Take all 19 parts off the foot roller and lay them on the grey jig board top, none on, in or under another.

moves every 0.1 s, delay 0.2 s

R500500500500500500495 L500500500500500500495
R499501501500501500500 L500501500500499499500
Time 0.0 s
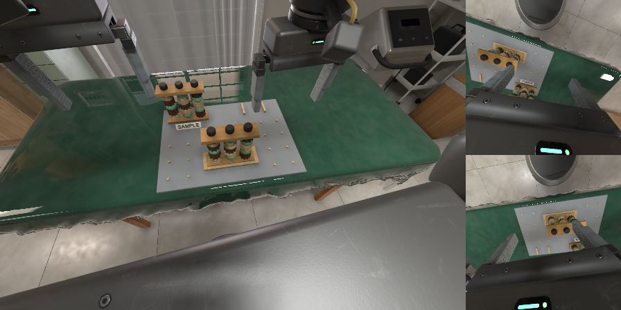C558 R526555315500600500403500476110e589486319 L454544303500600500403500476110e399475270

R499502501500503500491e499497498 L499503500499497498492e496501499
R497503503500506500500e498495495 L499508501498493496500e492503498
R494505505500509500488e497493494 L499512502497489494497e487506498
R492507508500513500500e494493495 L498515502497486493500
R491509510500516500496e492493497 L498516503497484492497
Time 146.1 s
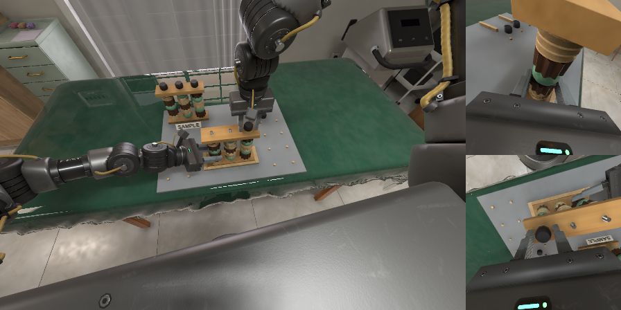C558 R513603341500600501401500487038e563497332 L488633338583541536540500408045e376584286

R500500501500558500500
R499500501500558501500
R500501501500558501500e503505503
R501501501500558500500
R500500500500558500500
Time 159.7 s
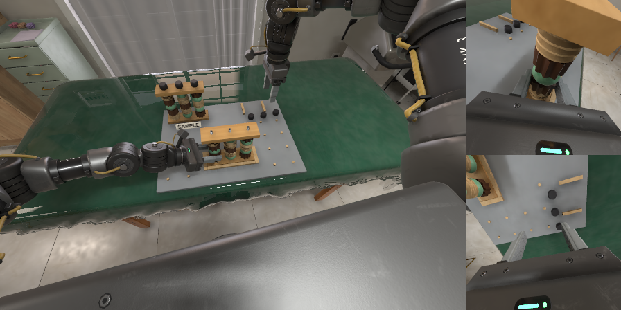C558 R532602382500600501485499599070e576517341 L488632338583541536540500408045e376584286

R474489466e494486496
R473492466e489482494
R473493465
R474494464
R473494466
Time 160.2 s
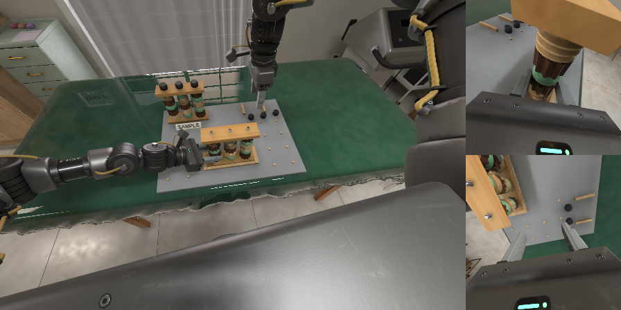C558 R518596365500600501485499599070e571509339 L488633339584541536540500408045e376584286

R473494466
R473493466
R473494465e480491496
R477500469
R481506474
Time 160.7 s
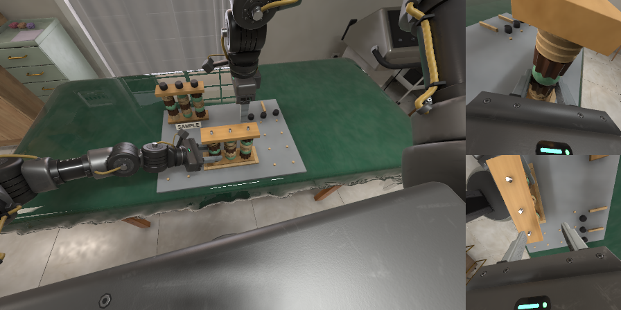C558 R506593349500600501485499599070e565506338 L488633338583541536540500408045e376584286

R488512484
R494516493
R498517498
R500517500
R500517500
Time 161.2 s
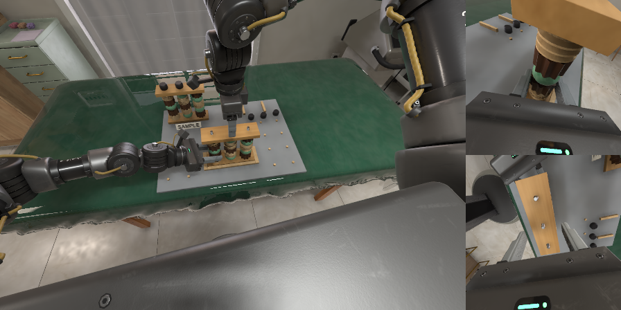C558 R499598339500600500485500599070e557507338 L488633338583541536540500408045e376584286

R500517501
R500515501
R500511501
R500506501
hold
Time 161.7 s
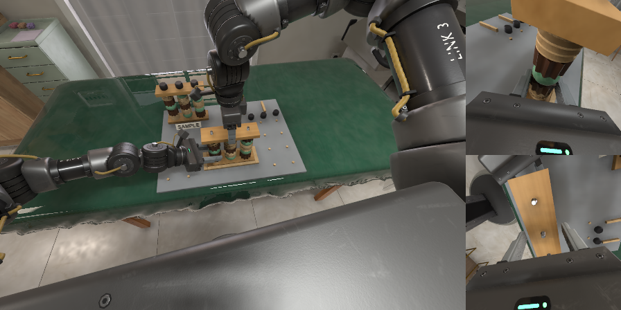C558 R499606339500600500485500599070e555513341 L488633338583541536540500408045e376584286

hold
hold
R500500500500500500495
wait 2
R500500501500500500495
hold
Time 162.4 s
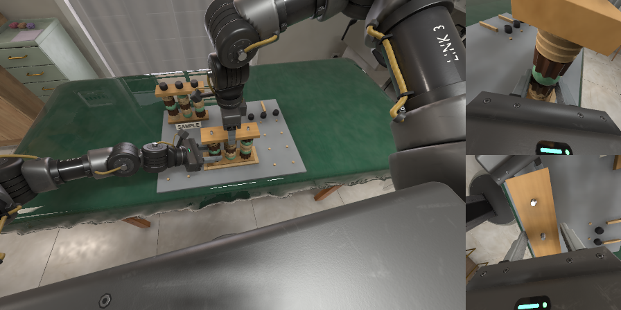C558 R499607339500600500485500599065e555514341 L488633338583541536540500408045e376584286

R501500500500500500495
hold
R500500500500500500495
hold
hold
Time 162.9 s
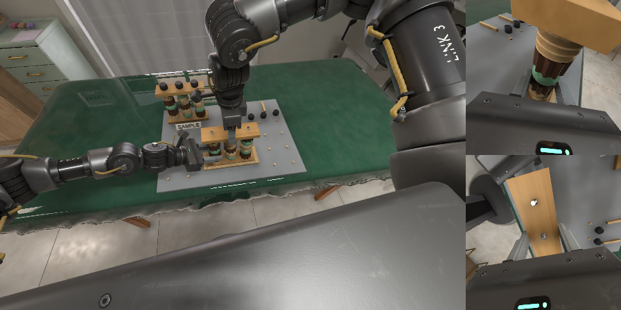C558 R499607339500600500485500599056e555514341 L488633338583541536540500408045e376584286

R500498501
R500495501
R500493501
R500491500
R500490500
R500490500
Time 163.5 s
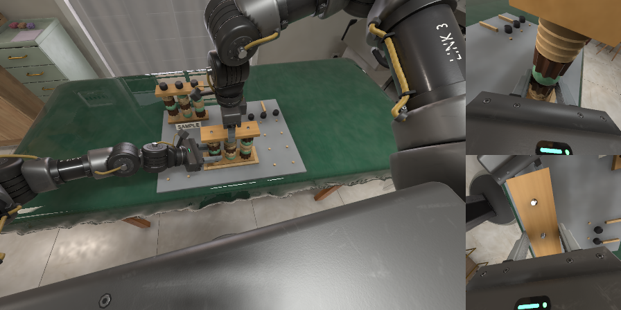C558 R499605339500600500485500599056e555512340 L488633338583541536540500408045e376584286

R500490501
R500489500
R500490500
R500491500
R500494500
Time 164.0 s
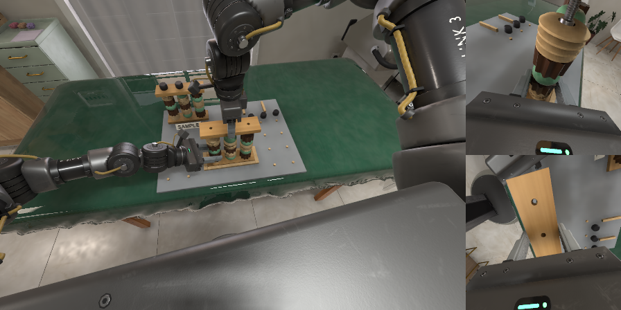C558 R499600339500600501485500599056e556509339 L488633338583541536540500408045e376584286

R500497500
hold
hold
R500497504500502500500
R500494508500504500500
R499492514500508500500
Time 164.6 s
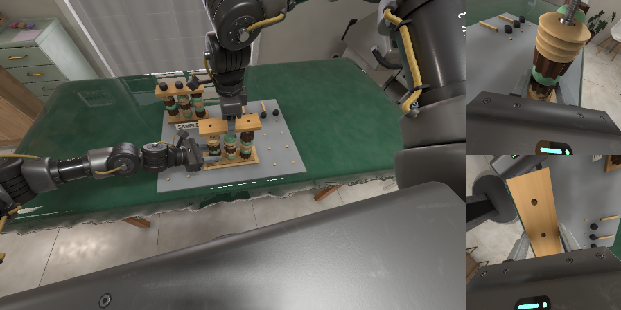C558 R498598339500600500485500599056e556508338 L488633338583541536540500408045e376584286

R499494518500511500500
R500496520500514500500e499498499
R501499520500517500500
R502500521500518500500
R502502523500519500500e498501500
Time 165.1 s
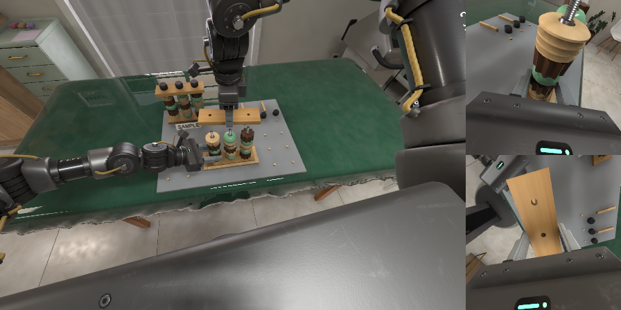C558 R498595347500600500504500600056e556507338 L488633338583541536540500408045e376584286

R502502524501519500500e496497498
R502501524501519500500
R502500523500519500500
R502500523500519500500
R503500523500518500500
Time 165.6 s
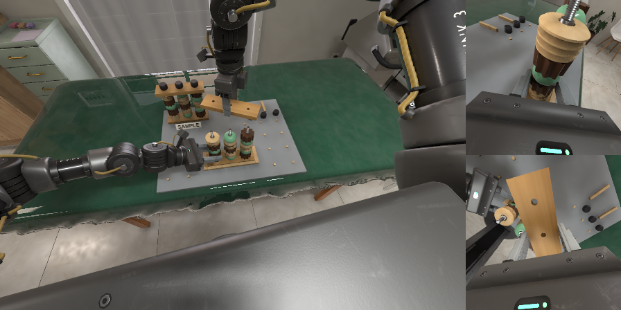C558 R499595357500600500534500594056e555507338 L488633338583541536540500408045e376584286

R503500523501518500500
R502500522501518500500
R501501522500519500500
R500502522500519500500
R500504521500519500500
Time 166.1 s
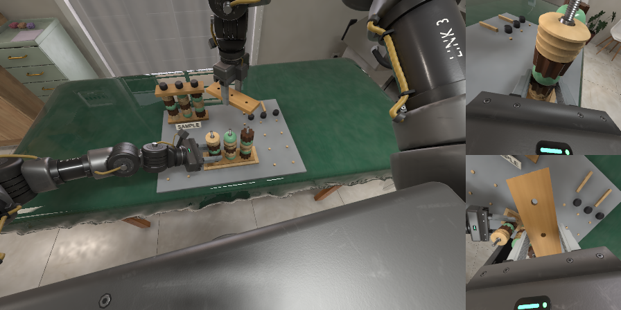C558 R500595370500600500566500575056e552512340 L488633338583541536540500408045e376584286

R500505519501519500500
R500507517501518500500
R500514517500516500500
R500521518500513500500
R499530514500510500500
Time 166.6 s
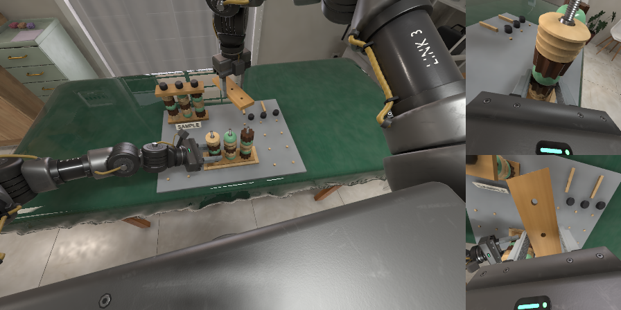C558 R500598379500600500585500552056e547516341 L488633338583541536540500408045e376584286

R499535510501509500500
R499539505501508500500
R500539503500507500500
R499540503500507500500
R498540504500507500500
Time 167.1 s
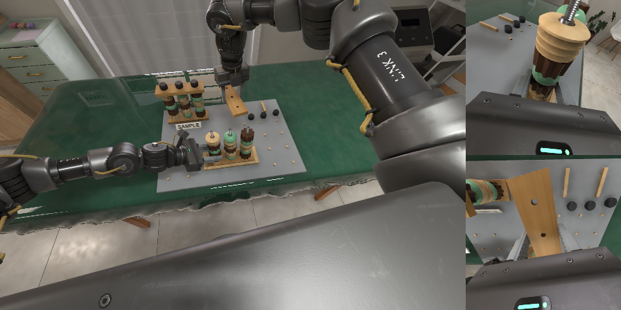C558 R500613385501600500594499534056e543528343 L488633338583541536540500408045e376584286

R498536503500505500500
R499531502501504500500
R500525502501503500500
R500521501
R501517501
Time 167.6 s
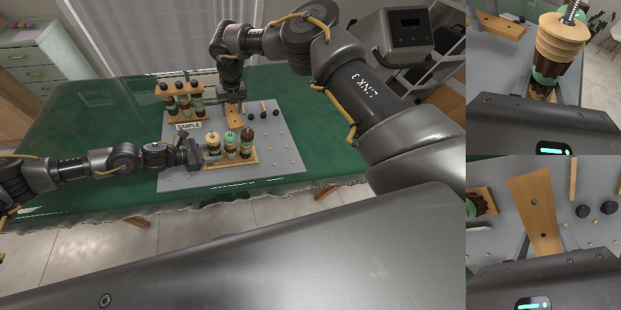C558 R500632387501600500597499524056e540542345 L488633338583541536540500408045e376584286

R500514500
R500513500
R500512500
R500511500
R500510500
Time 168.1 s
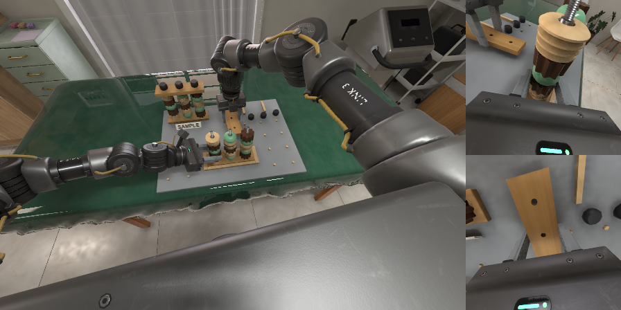C558 R500642387501600500597499523056e538549345 L488633338583541536540500408045e376584286

hold
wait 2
R500501500
R500501500500500500515
R501501500500500500510
hold
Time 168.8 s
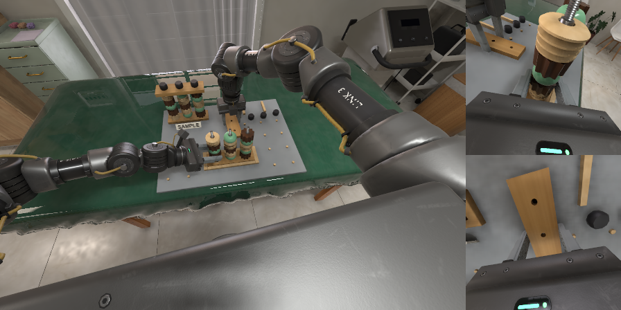C558 R500645387501600500597499523056e538551344 L488633338583541536540500408045e376584286

hold
R500501500
hold
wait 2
R500497500500499500500
R500491500
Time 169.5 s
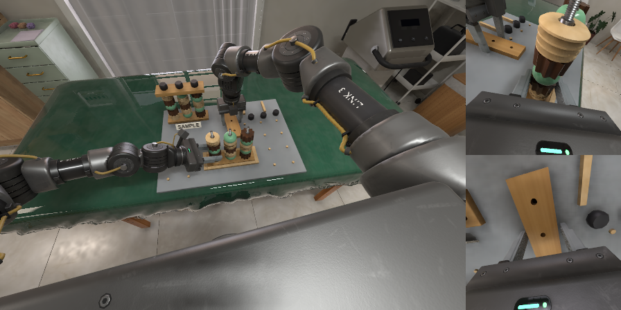C558 R500645387500600500597500523066e538551345 L488633338583541536540500408045e376584286

R500482500500498500500
R500476499500497500500
R500472497500494500500
R500470496500490500500
R501469494499486500500
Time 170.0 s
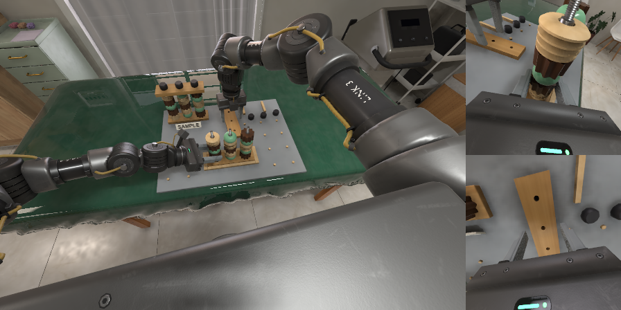C558 R500636386500600500596500528066e541544345 L488633338583541536540500408045e376584286

R502467492499483500495
R502467491500481500500
R502466491500481500500
R501467490499481500497
R500468489499481500500
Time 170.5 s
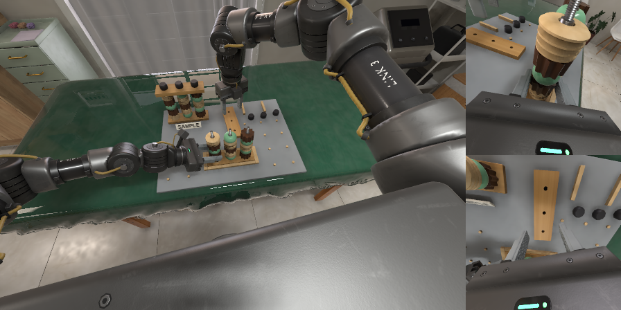C558 R500619382500600501583499555061e546530345 L488633338583541536540500408045e376584286

R500471487500481500500
R500473484500481500500
R500477481499481499500
R500481479499482499500
R499484476500481500500e508479493
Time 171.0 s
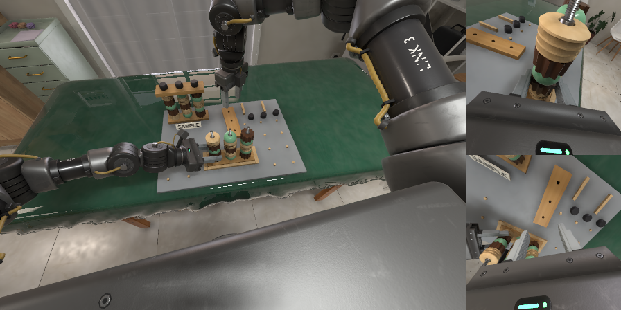C558 R500604374500600500560499580058e550517342 L488633338583541536540500408045e376584286

R498486473500481500500
R498488470499481500500
R498490469499481500500
R499491468499481500500
R499493467500482500500
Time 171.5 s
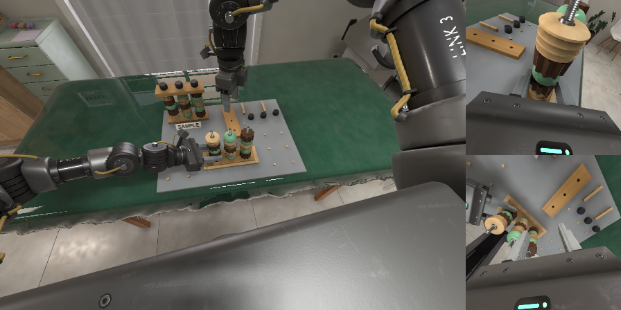C558 R499597360500600501529499596058e554508338 L488633338583541536540500408045e376584286

R499493467500482500500
R500495467499481500500
R500498471499482500500
R500503477499485500500
R499511486499490500500
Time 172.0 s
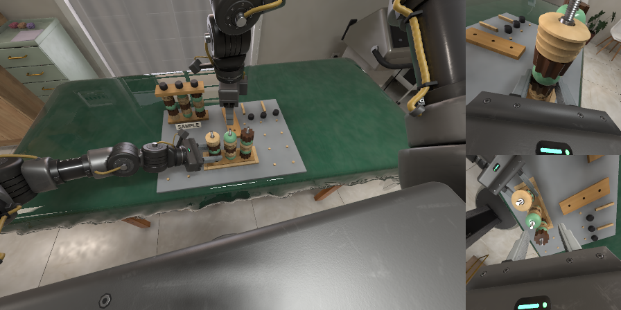C558 R499594345500600501499499600058e557503336 L488633338583541536540500408045e376584286

R500518492499494500500
R501518497
R501513499500499500500
R500507500
hold
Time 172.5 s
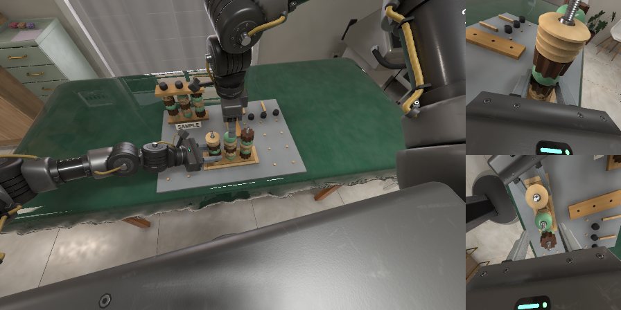C558 R499600339500600500486500599058e556506337 L488633338583541536540500408045e376584286

hold
hold
R500504501500500500496
R500509501e497503501
R500514501
R500517502
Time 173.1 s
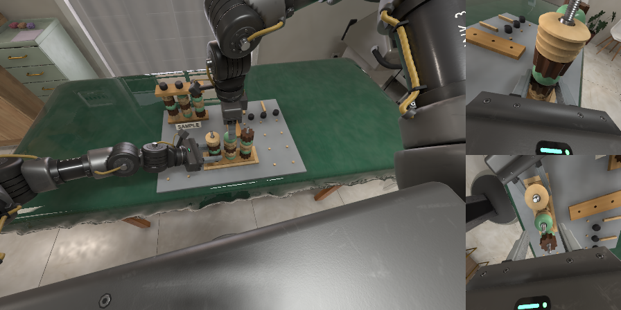C558 R499603339500600500485500599054e555508338 L488633338583541536540500408045e376584286

R499518501
R499518500
R499515500
R500512501
R501507501
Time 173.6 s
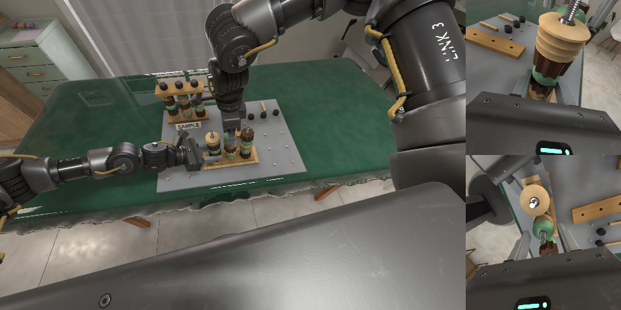C558 R499611339500600500485500599054e553512340 L488632338583541536540500408045e376584286

hold
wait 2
R500500500500500500497
R500500500500500500497
hold
R500500501500500500497
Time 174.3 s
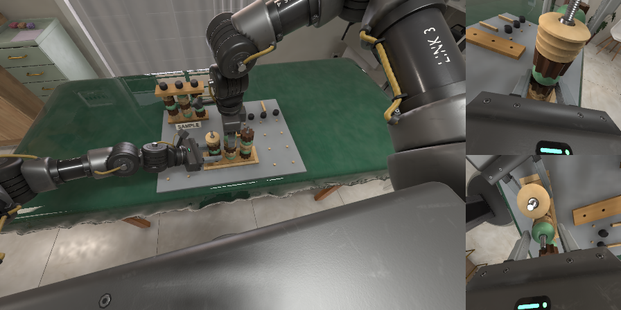C558 R499613339500600501485500599054e553515341 L488632338583541536540500408045e376584286

R500500501500500500497
hold
R500500500500500500497
hold
R500500500500500500497
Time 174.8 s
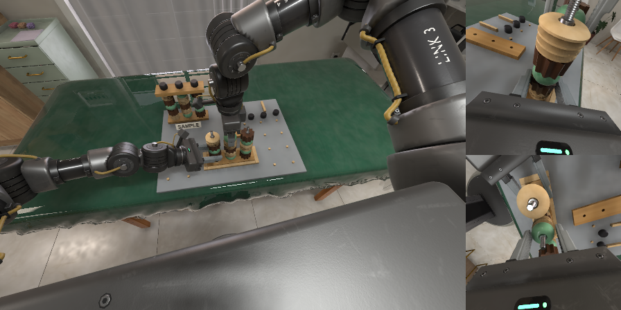C558 R499613339500600501485499599045e553515341 L488632338583541536540500408045e376584286

hold
R500501500500500500497
hold
R500501501500500500497
R500501501500500500497
R500498501500500500497
R500494500500500500497
R500489500500500500497
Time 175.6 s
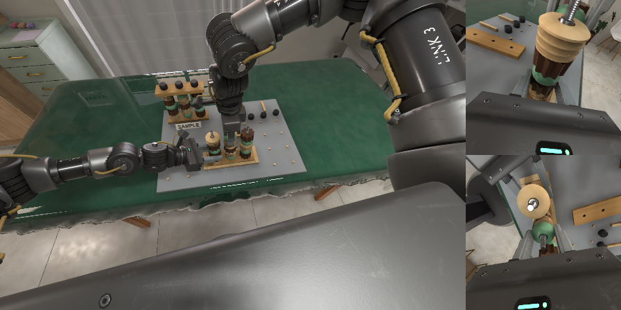C558 R499613339500600501485499599042e553515341 L488633338583541536540500408045e376584286

R500486500500500500497
R500484501499500500497
R500482501500500500497
R500482501500500500497
R501481501500500500497
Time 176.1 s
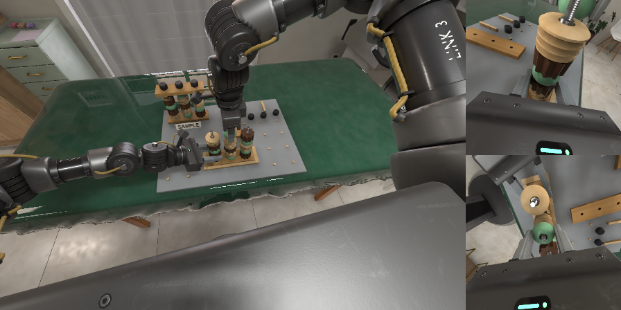C558 R499607339500600500485500599042e554510339 L488632338583541536540500408045e376584286

R501482501500500500497
R500483501500500500497
R502484505500500500497
R507487512500500500497e508490495
R514491520500500500497
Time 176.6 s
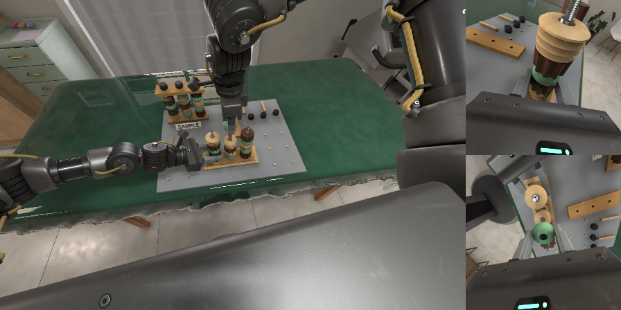C558 R499598339500600501485499599042e556505337 L488632338583541536540500408045e376584286

R520498528
R524502533
R525503536
R525503537
R524506537
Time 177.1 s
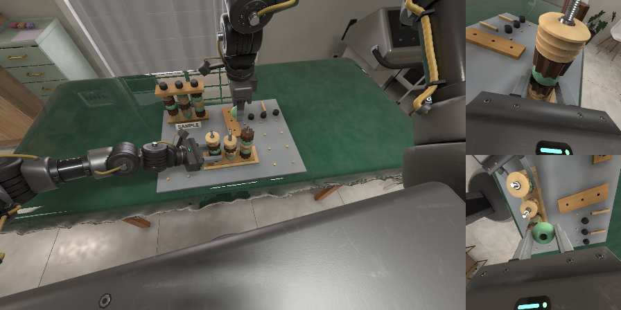C558 R508595352500600500485500599042e565504337 L488632338583541536540500408045e376584286

R523512535
R521520532
R516529526
R512537519
R507541512
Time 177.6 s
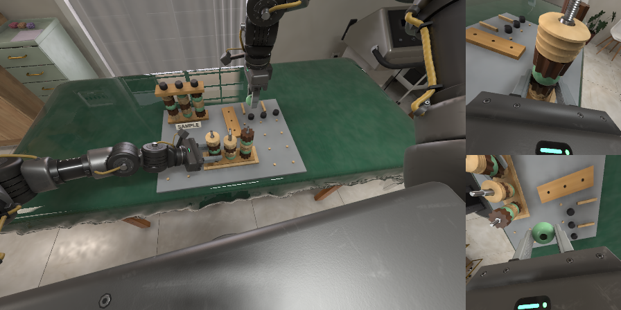C558 R518600368500600500485500599042e569509339 L488632338583541536540500408045e376584286

R505542507
R504543505e501533510
R504543505
R502540504
R501534503
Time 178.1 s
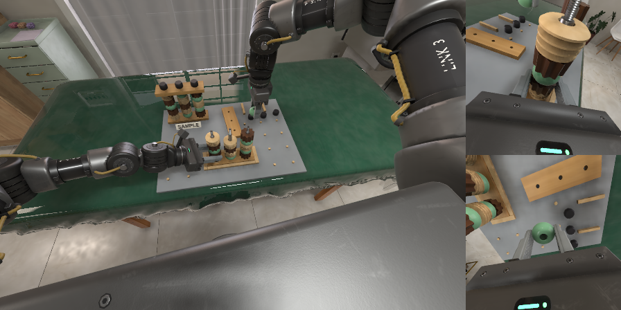C558 R523620375500600500485500599042e569523344 L488632338583541536540500408045e376584286

R501528501
R501522501
R501517500
R500514501
R500512501e502514502
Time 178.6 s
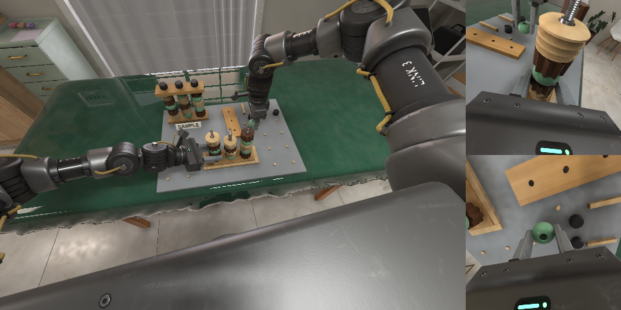C558 R523637376500600501485500599042e567535347 L488632338583541536540500408045e376584286

R500510500500500500497
R501508499500500500497
R500505500500500500497
R500501500
hold
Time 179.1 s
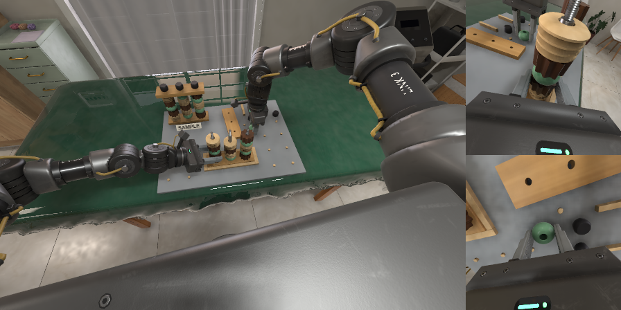C558 R524645376500600501485499599042e567543348 L488634338583541536540500408045e376585286

hold
hold
hold
R500501500500500500514
R500501500500500500511
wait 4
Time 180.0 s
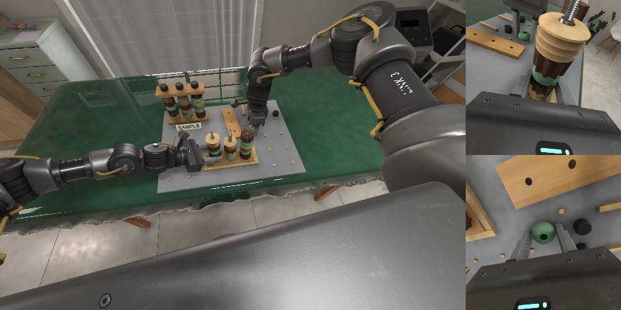C558 R524645376500600501485499599054e567543348 L488634338583541536540500408045e376585286

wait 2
R500496501
R500490500
R500482500
R501476499499500501504
R503474497499501505500
R505474494499503509500
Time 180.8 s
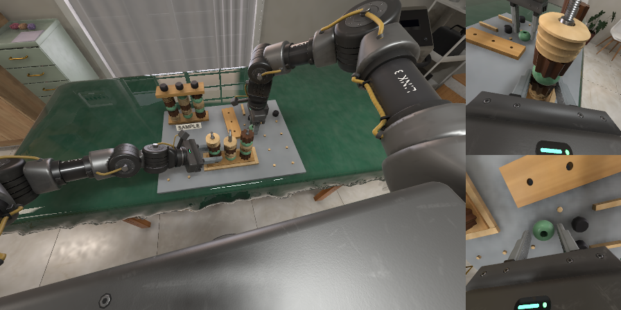C558 R524640376500600501485499599053e569538347 L488634338583541536540500408045e376585286

R508476489499504514500
R509478486498505517500
R509479483498506519500
R507479481498506519500
R504480477498506519500
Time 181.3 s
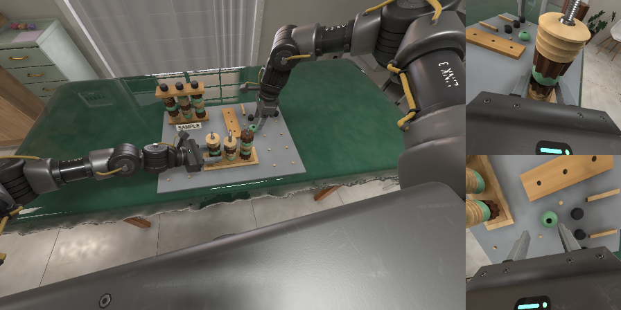C558 R526628372482598500491499600057e587534344 L488634338583541536540500408045e376585286

R500481474499505519500
R496482469500505520500
R494482465500505520500
R493481463500505519500
R493481465500505519500e536513470
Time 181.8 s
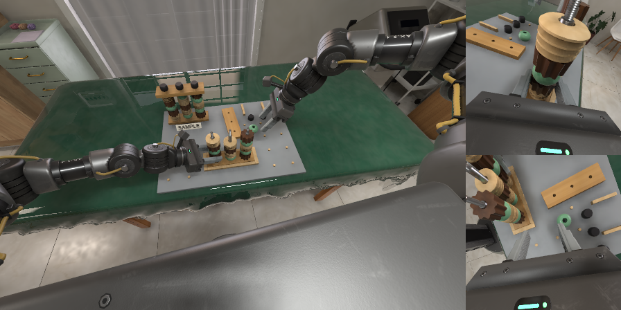C558 R527617357447585503503498600057e620541328 L488634338583541536540500408045e376585286

R490484469500505518500
R488488475500504516500
R485496484500502510500
R483503493
R482506500500500501500
